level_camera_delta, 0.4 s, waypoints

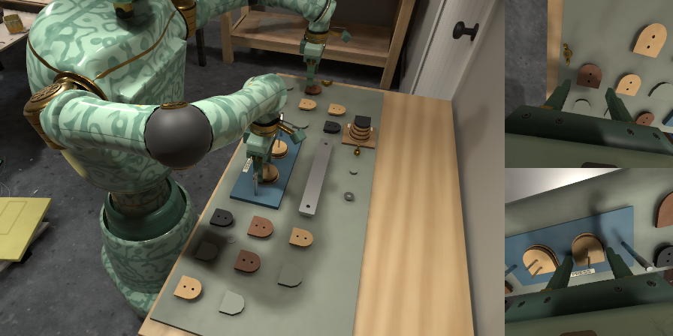R 23 634 648, 0 100 0, -31 0 -95, 62. L 186 618 1045, 1 100 0, -31 0 -95, 65. Base. Camera 686, 0 70 71, 100 0 0

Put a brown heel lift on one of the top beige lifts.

R500450490500500500500 L500499501500499501500 B500500500
